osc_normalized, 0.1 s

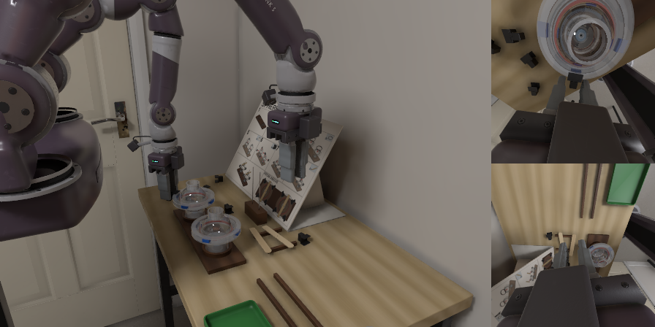R 485 -175 232, 1 0 -100, -96 -27 -1, 20. L 308 175 74, 0 0 -100, -69 -73 0, 28. Base. Camera 161 -703 483, 37 86 -35, 92 -40 -1

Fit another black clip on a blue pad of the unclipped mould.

[0.000, 0.000, 0.000, 0.000, 0.000, 0.000, 0.58, 0.000, 0.000, 0.000, 0.000, 0.000, 0.000, 0.41, 0.000, 0.000, 0.000]
